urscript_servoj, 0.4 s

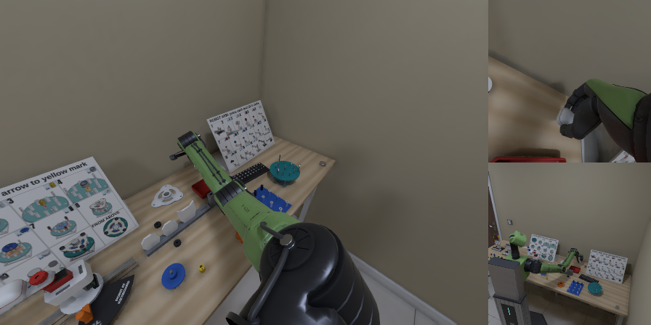R joints 49 26 61 -77 8, 665 -465 75, -9 -19 -98, 89 -46 1, 29, tips 15 24 124, 24 68 125, 7 68 125, -10 42 56. Torso joints 621. Base. Head -55 38. Camera 99 -71 589, 45 -65 -62, -82 -57 0
servoj([0.8571, 0.4610, 1.0630, -1.3490, 0.1431])
rq_move(177)
set_thumb([0.015, 0.024, 0.124])
set_index([0.024, 0.068, 0.125])
set_middle([0.007, 0.068, 0.125])
set_ring([-0.010, 0.042, 0.056])
set_torso([0.621])
set_base([0.000, 0.000, 0.0000])
set_head([-0.9607, 0.6625])

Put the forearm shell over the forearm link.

servoj([0.7844, 0.4964, 1.4642, -1.6936, 0.1373])
rq_move(216)
set_thumb([0.016, 0.036, 0.122])
set_index([0.023, 0.061, 0.124])
set_middle([0.006, 0.062, 0.123])
set_ring([-0.010, 0.041, 0.057])
set_head([-0.9585, 0.6624])
